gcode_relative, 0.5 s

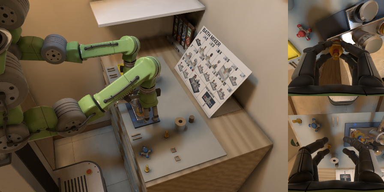R 487 -112 152, 0 0 -100, 0 100 0, 37, tips 18 -27 147, 18 26 147, -18 26 147, -18 -27 147. L 487 128 93, 0 0 -100, -38 -92 0, 17, tips 19 17 146, 18 -16 146, -18 -16 146, -18 16 145. Base. Camera 280 -682 896, 22 66 -72, 95 -32 0

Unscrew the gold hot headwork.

T2 G91 G1 X1.1 Y0.0 Z1.9 A-0.1 B-0.1 C14.0 S23.5
T2 M100 (thumb) 1.0 16.2 6.1
T2 M100 (index) -1.0 -22.1 8.5
T2 M100 (middle) -1.0 -22.6 8.7
T2 M100 (ring) -1.0 19.0 7.3
